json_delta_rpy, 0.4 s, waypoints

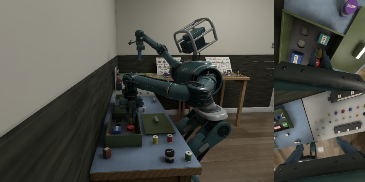R 381 -335 319, 0 0 -100, 0 -100 0, 110. L 484 333 50, 0 0 -100, -99 -13 0, 16. Base. Camera 506 1070 400, -7 -96 -26, -100 7 0

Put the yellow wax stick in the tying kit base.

{"right": {"position": {"x": 0.2, "y": 0.5, "z": 0.0}}, "left": {"position": {"x": 0.2, "y": -0.3, "z": -5.1}, "rotation": {"roll": -0.1, "pitch": 0.0, "yaw": 0.3}, "grip": 0.07}, "base": {"forward": -0.4, "left": 0.3, "turn_left": 0.0}}
